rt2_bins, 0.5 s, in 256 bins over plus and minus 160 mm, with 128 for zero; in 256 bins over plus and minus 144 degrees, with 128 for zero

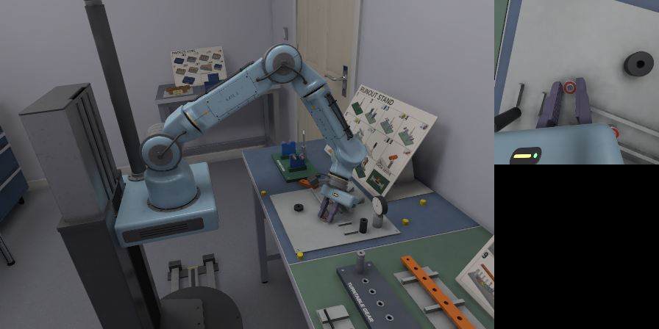R 490 -158 15, -50 -28 -82, -49 87 0, 22. Base. Camera 165 -891 611, 13 88 -46, 98 -19 -8

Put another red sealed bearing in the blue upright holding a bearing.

0 128 128 130 128 128 128 220 128 128 128
